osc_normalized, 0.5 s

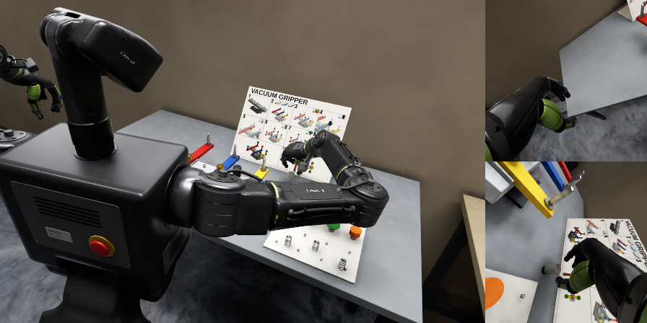R 587 -325 65, 37 -7 -93, 41 91 9, 23, tips 15 20 124, 15 74 125, 6 43 74, -10 40 66, -21 39 60. L 328 421 265, 0 0 -100, -100 0 0, 42, tips 15 -19 124, 23 -76 125, 6 -76 125, -10 -40 66, -21 -39 59. Base. Camera -358 -343 660, 83 18 -53, 25 -97 6

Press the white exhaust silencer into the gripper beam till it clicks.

[0.016, -0.002, 0.018, 0.153, 0.333, -0.392, 0.52, 0.000, 0.000, 0.000, 0.000, 0.000, 0.000, 0.000, 0.000, 0.000, 0.000, 0.000, 0.000, 0.000, 0.000, 0.000, 0.000, 0.000, 0.000, 0.000, 0.000, 0.000, 0.11, 0.000, 0.000, 0.000, 0.000, 0.000, 0.000, 0.000, 0.000, 0.000, 0.000, 0.000, 0.000, 0.000, 0.000, 0.000, 0.000, 0.000, 0.000]
